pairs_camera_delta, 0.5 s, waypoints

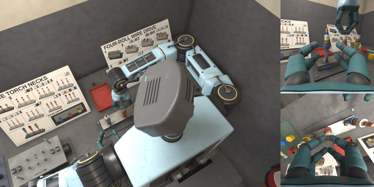R -85 49 1017, 2 50 87, -99 12 -4, 5, tips 18 -8 131, 19 13 131, -19 7 131, -19 -5 131. L -153 192 1001, -11 -95 30, 99 -11 4, 42, tips 19 29 131, 19 -30 132, -19 -29 131, -19 29 131. Base. Camera 1079, -2 -50 -86

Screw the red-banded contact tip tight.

R: position x=+9 y=+2 z=-1 rotation rx=+0.8 ry=+14.6 rz=+25.7 grip=-5 thumb thumb_x=+0 thumb_y=+8 thumb_z=-3 index index_x=+0 index_y=-10 index_z=-4 middle middle_x=+0 middle_y=-10 middle_z=-4 ring ring_x=+0 ring_y=+9 ring_z=-4 | L: position x=+0 y=+0 z=+0 grip=-1 thumb thumb_x=+0 thumb_y=+0 thumb_z=+0 index index_x=+0 index_y=+0 index_z=+0 middle middle_x=+0 middle_y=+0 middle_z=+0 ring ring_x=+0 ring_y=+0 ring_z=+0 | base forward=+0 left=+0 turn_left=+0.0
